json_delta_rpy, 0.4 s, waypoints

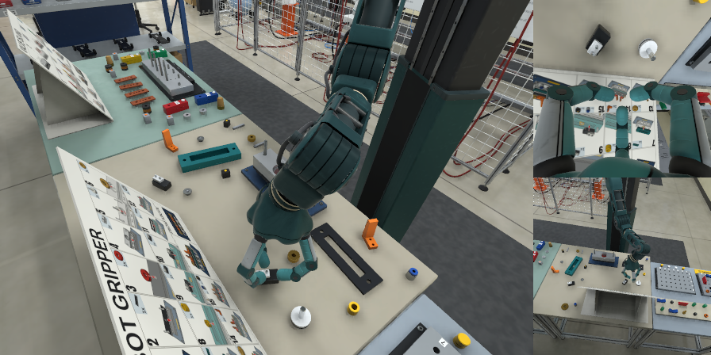R 380 421 105, 18 33 -93, -21 94 29, 26, tips 0 -21 136, 18 11 136, -18 11 136. Base. Camera 433 659 551, -13 -72 -68, -99 14 4

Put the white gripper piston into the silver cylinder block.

{"arm": {"position": {"x": -40.4, "y": -9.2, "z": 2.2}, "rotation": {"roll": -15.9, "pitch": 5.0, "yaw": 30.3}, "thumb": {"thumb_x": 0.0, "thumb_y": -0.2, "thumb_z": 0.1}, "index": {"index_x": -0.3, "index_y": 0.1, "index_z": 0.2}, "middle": {"middle_x": -0.4, "middle_y": -0.1, "middle_z": 0.1}}, "base": {"forward": -0.1, "left": 0.0, "turn_left": 0.0}}
